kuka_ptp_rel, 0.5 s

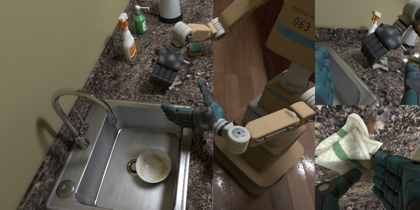R joints 15 32 107 -159 95 144, 558 -408 913, 42 -15 -89, 65 74 18, 26, tips 0 -28 180, 43 24 184, 14 24 184, -14 24 184, -43 24 184. L joints 40 -5 54 83 -76 16, 591 -167 992, 0 -99 -11, -97 -2 22, 156, tips 0 97 180, 43 -93 183, 14 -93 183, -14 -93 183, -43 -93 183. Torso joints 561. Camera 974 258 1650, -32 -56 -77, -81 58 -8

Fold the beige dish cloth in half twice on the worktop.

R: PTP_REL {A1 0.18, A2 -1.33, A3 0.06, A4 -2.43, A5 0.73, A6 -1.02}
R: GRIP(27.1)
L: PTP_REL {A1 0.03, A2 0.02, A3 -0.29, A4 0.09, A5 0.03, A6 -0.25}
SET_torso({t1 1.2})
